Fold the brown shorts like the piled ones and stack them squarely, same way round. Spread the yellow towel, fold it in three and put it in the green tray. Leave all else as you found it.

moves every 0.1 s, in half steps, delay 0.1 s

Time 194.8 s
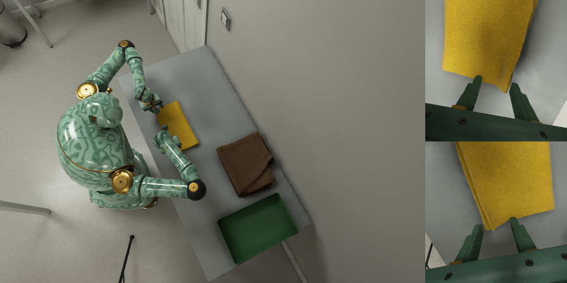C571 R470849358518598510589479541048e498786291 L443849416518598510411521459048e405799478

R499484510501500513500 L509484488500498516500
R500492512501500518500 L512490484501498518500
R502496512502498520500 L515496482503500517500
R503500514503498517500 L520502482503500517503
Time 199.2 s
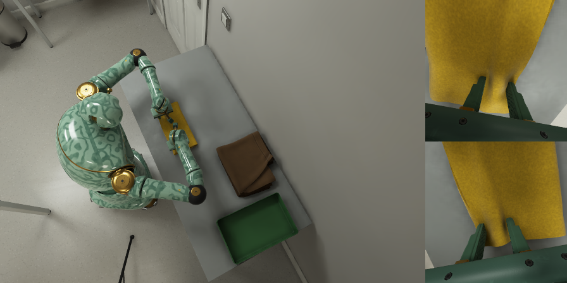C571 R473858364494599513591500541036e499797289 L450858409494599513409500458036e420802468

hold
hold
hold
R500502500500498500494 L498502501500500500494
hold
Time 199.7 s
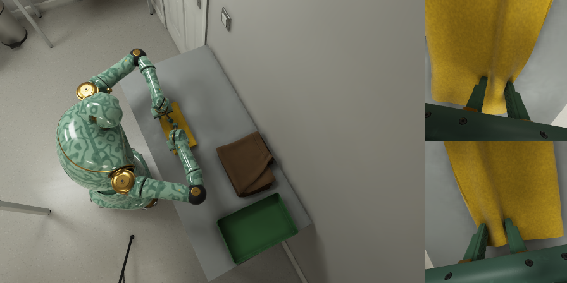C571 R473858364494599513591500542025e499797289 L449858409495599513409500458026e420802468

R500504500500500500500
hold
R500502500500500500494 L500504500500500500494
hold
R500504500
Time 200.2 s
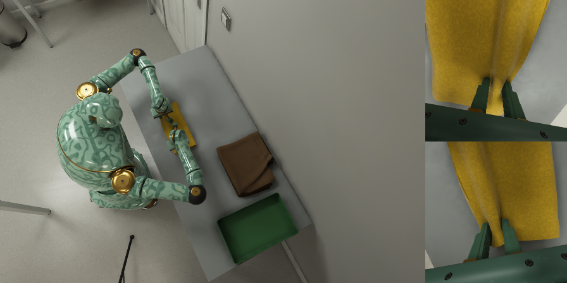C571 R473858364494599513591500542021e499797289 L449858409495599513409501458022e420802468

hold
R500504500500500500494 L501504502500500500492
hold
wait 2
R500504500500500500491 L500504500500500500491
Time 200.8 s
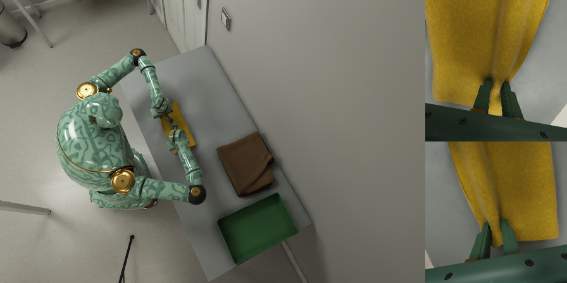C571 R473858364494599513591500542018e499797289 L449858409495599513409501458018e420802468

R500504500500500500491 L500504500500500500491
R500504500500500500493 L498504501501500502493
R500502500500502500493 L498504501501500502493
R499502498500502500493 L500506500500500500493
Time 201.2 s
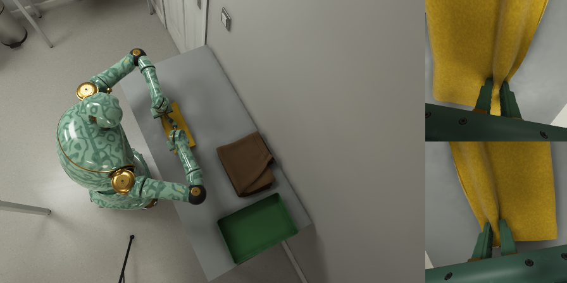C571 R473858364494599513591500542013e499797289 L450858409494599513409500458014e420801467

R500504500500500500500
L498504501
hold
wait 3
R502498499 L501500502
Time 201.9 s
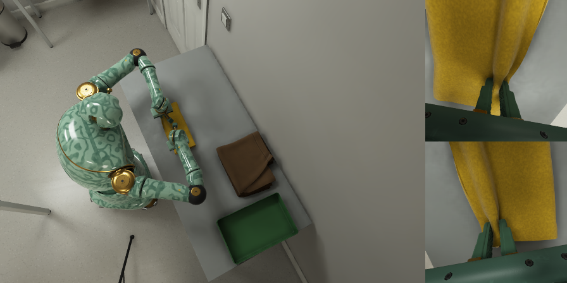C571 R473858364494599513591500542013e499797289 L450858409495599513409501458013e420801468

R503492501 L501494502
R505484502 L504486502
R506476503 L506478503
R508470502501500497500 L510470506501498497500
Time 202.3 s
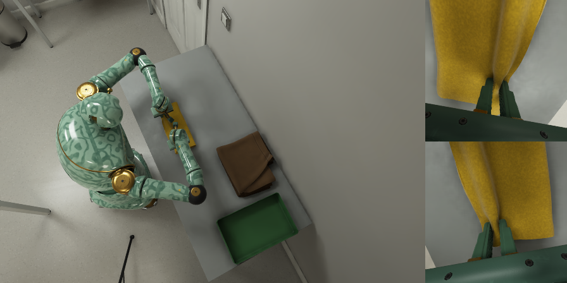C571 R474855365494599513591500542013e499795289 L451855410495599513409500458013e420799468

R512464505502500495500 L513466507502500495500
R513462507503500494500 L514464508503500494500
R512466505503500494500 L514464508503500494500
R514470504503502494500 L513468507503500494500
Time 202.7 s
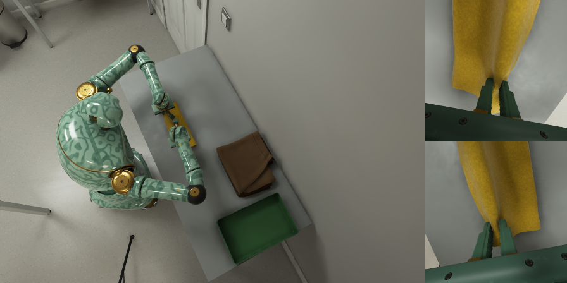C571 R476847366498599515591495542013e498791288 L454848411499599514409505458012e419793468

R512474505502502495500 L512474505504500495500
R509480504502500495500 L510482506502500496500
R505486502 L506488503
R503492501 L502492503501500497500
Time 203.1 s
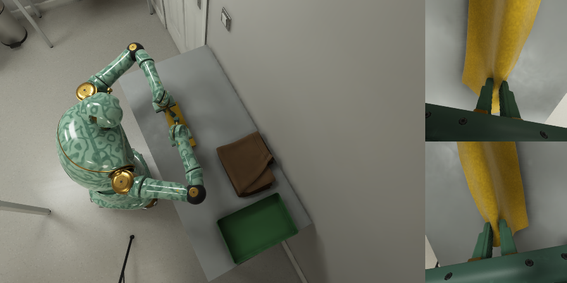C571 R478843367502599516590492542013e498788288 L456843412501599515409508458012e419790467

Le500504500
hold
hold
hold
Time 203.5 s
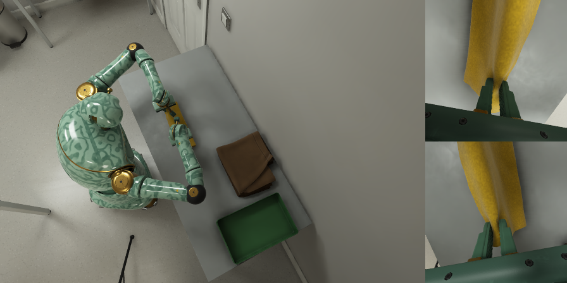C571 R479843367502599517590492542013e498788288 L456843412502599516410509458012e419790468

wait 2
R503492501501500497500 L503492501502500499500
R505484502 L505484502
R509476504502500495500 L509476504502500496500
R513470507503500494500 L513470507503500494500
R517462506504500491500 L517462509504500491500
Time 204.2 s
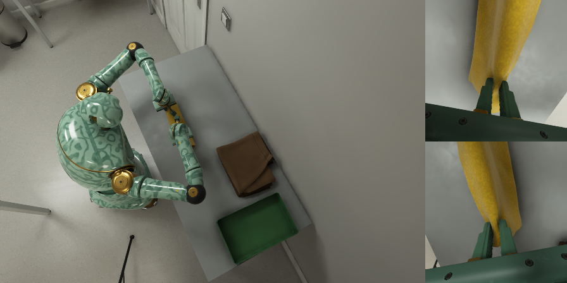C571 R480839368504598518590489542013e497785288 L458839413504598517410511459012e419787467

R520458507504502491500 L519456510504500491500
R524454510504502491500 L523454512506500490500
R525456511503500489500 L523456512506500490500
R525456511505500488500 L523456512506498490500
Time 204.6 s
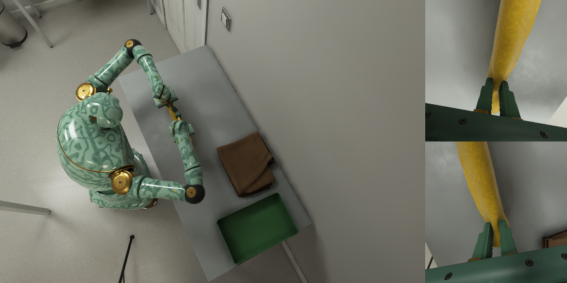C571 R485830370510597521589482541013e496780289 L463830415511597520411519459012e418781466

R525456511505500488500 L524458514506500490500e498486497
R527456510505500488500 L526458513507500487500
R527460512505500488500 L526460513507500487500
R527464510505500488500 L526462513506500490500
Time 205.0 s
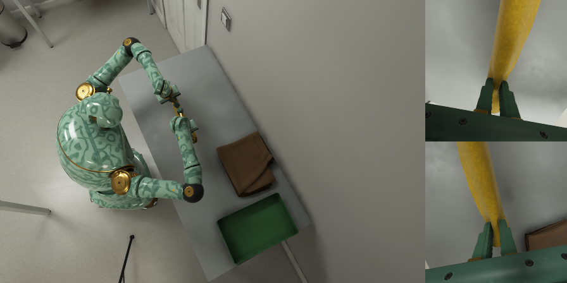C571 R491821372518595524587473541013e495775289 L468821418519595524413527460012e417777465

R523468508506500490500 L522468511504500491500
R517476506503500494500 L517476509505500493500
R511484503502502495500 L510484506504500495500
R505492502 L505492504
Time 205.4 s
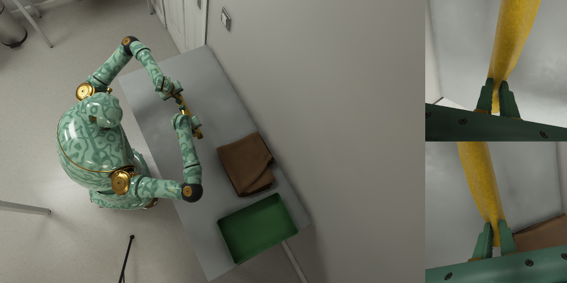C571 R495815374523594527586467540013e494773289 L472815420524594526414533461012e417775464

hold
hold
hold
hold
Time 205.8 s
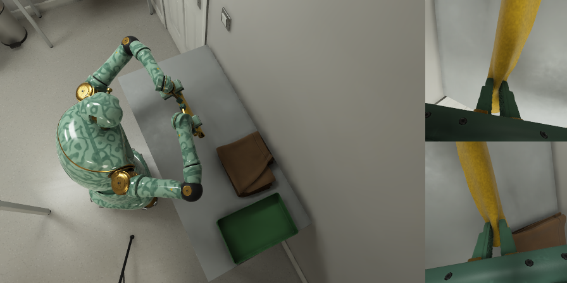C571 R496814375525593527585466539013e494773289 L473814420525593526414534461012e417775464

hold
hold
hold
hold
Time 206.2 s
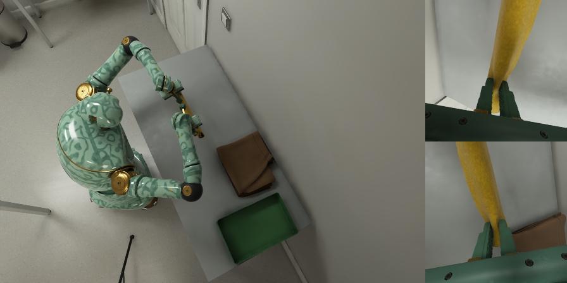C571 R496814375525593527585466539013e494773289 L473814420525593526414534461012e417775464

B500500498
B501499491
B503497480
B505495468
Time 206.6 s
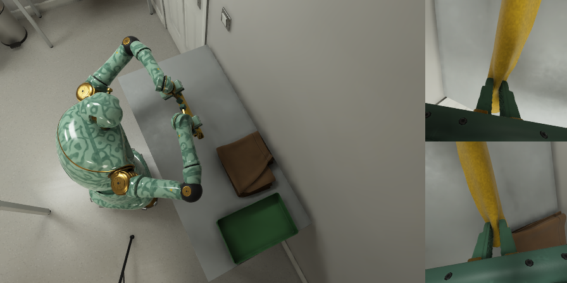C571 R497814372525593526586466538013e493773285 L475814418525593526414534462012e422775462

B506493457
B507492447
B509491438
L497500499502500499500 B510490432
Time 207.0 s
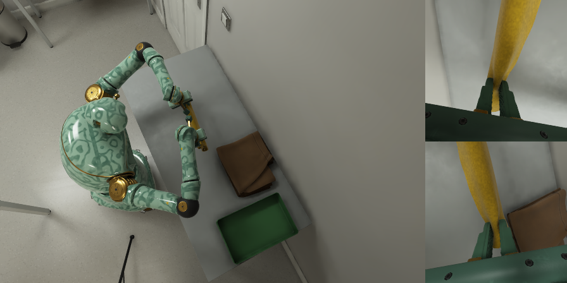C571 R504814352529593523591466525013e487773264 L489814400529593522409534475012e444775450

R499500498500500500500 B510489426
R498500497 B510488423
L497498499 B510488423
L498498501500500500500 B510488424
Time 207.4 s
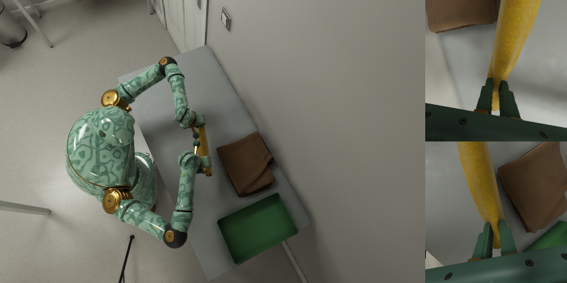C571 R509814317533593516594466505013e472773235 L505814368533593515406534496012e473775426

B510489428
B509490433
B508491440
B507492449
